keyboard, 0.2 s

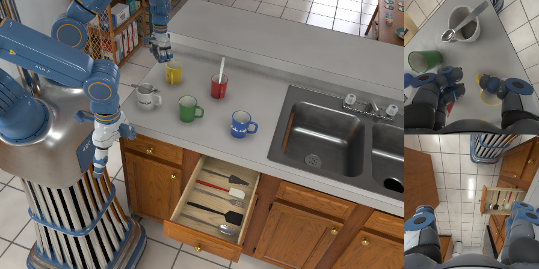R -176 689 609, 0 100 0, 34 0 94, 115, tips 0 -72 116, 15 70 117, -15 70 117. L -121 895 1342, 0 97 -23, -64 17 75, 22, tips 0 23 107, 15 -21 109, -15 -21 110. Camera 1975, 5 71 70, 100 -7 0

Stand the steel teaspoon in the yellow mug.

L> a15 f5 s3 k6 e4 j1 x1
